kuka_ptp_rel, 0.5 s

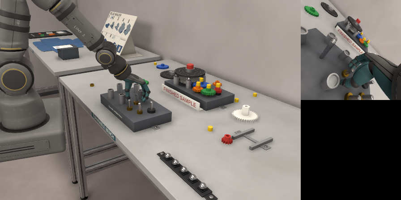R joints -3 4 0 136 27 3 -28, 443 39 60, 0 1 -100, 100 9 0, 41, tips 13 12 105, 18 66 105, 4 66 106. Torso joints 505. Base. Camera 205 -860 457, 28 87 -40, 95 -31 0

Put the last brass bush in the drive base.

PTP_REL {A1 -13.56, A2 -11.81, A3 -9.68, A4 -4.16, A5 -25.49, A6 15.43, A7 26.08}
GRIP(40.8)
